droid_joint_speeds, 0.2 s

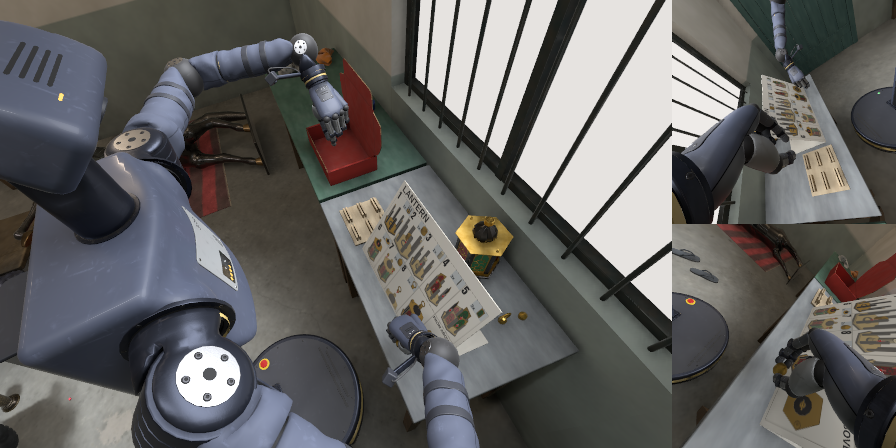R joints 50 53 -94 98 94 -33 -61, 382 -170 870, 1 -1 -100, 2 100 -1, 13, tips 15 33 124, 24 62 126, 7 61 125, -10 40 63, -21 40 56. L joints 83 71 -81 97 125 -75 -68, 471 296 1188, 0 -7 -100, -1 100 -7, 7, tips 16 -31 125, 16 -62 126, 7 -44 74, -10 -40 66, -21 -39 60. Torso joints 873. Base. Camera 222 -366 1733, 18 58 -79, 88 -46 -14

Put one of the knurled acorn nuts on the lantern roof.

[0.37, 0.37, 0.02, 0.68, -0.68, 0.00, 1.50, 1.00, 0.000, 0.000, 0.000, 0.000, -0.006, -0.001, -0.004, -0.006, 0.002, 0.000, 0.000, -0.006, -0.002, 0.000, -0.009, 0.00, 0.00, 0.00, 0.00, 0.00, 0.01, 0.00, 0.93, 0.000, 0.000, 0.000, 0.000, 0.000, 0.000, 0.000, 0.000, 0.000, 0.000, 0.000, 0.000, 0.000, 0.000, 0.000, 0.002, 0.000, 0.000, 0.00]
